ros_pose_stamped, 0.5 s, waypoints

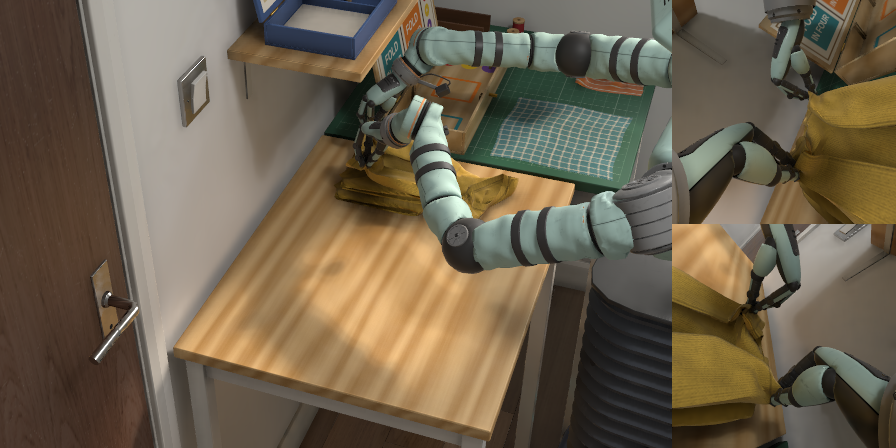R 727 -109 85, 25 3 -97, 55 82 17, 0, tips 10 33 106, 15 42 105, 5 43 106. L 675 15 90, 26 4 -97, -90 36 -23, 0, tips 13 -33 106, 18 -44 106, 2 -39 106. Base. Camera -100 1563 1268, 38 -69 -61, -88 -47 -1
right_pose: {position: {x: 0.7268, y: -0.1090, z: 0.0854}, orientation: {x: 0.295, y: 0.947, z: 0.054, w: 0.116}}
right_gripper: {position: 0.0000}
right_thumb: {thumb_x: 0.0104, thumb_y: 0.0332, thumb_z: 0.1058}
right_index: {index_x: 0.0155, index_y: 0.0423, index_z: 0.1054}
right_middle: {middle_x: 0.0046, middle_y: 0.0432, middle_z: 0.1057}
left_pose: {position: {x: 0.6747, y: 0.0152, z: 0.0897}, orientation: {x: -0.561, y: 0.817, z: -0.058, w: 0.117}}
left_gripper: {position: 0.0000}
left_thumb: {thumb_x: 0.0126, thumb_y: -0.0328, thumb_z: 0.1056}
left_index: {index_x: 0.0176, index_y: -0.0438, index_z: 0.1060}
left_middle: {middle_x: 0.0019, middle_y: -0.0391, middle_z: 0.1058}
base: {forward: 0.0000, left: 0.0000, turn_left: 0.000}

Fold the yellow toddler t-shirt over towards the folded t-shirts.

right_pose: {position: {x: 0.7287, y: -0.1086, z: 0.0664}, orientation: {x: 0.289, y: 0.952, z: 0.040, w: 0.092}}
right_gripper: {position: 0.0001}
right_thumb: {thumb_x: 0.0154, thumb_y: 0.0580, thumb_z: 0.0956}
right_index: {index_x: 0.0165, index_y: 0.0278, index_z: 0.0990}
right_middle: {middle_x: 0.0039, middle_y: 0.0365, middle_z: 0.1019}
left_pose: {position: {x: 0.6688, y: 0.0154, z: 0.0702}, orientation: {x: -0.580, y: 0.808, z: -0.050, w: 0.089}}
left_thumb: {thumb_x: 0.0154, thumb_y: -0.0573, thumb_z: 0.0950}
left_index: {index_x: 0.0161, index_y: -0.0265, index_z: 0.0982}
left_middle: {middle_x: 0.0037, middle_y: -0.0316, middle_z: 0.1015}
base: {forward: 0.0000, left: -0.0002, turn_left: 0.000}
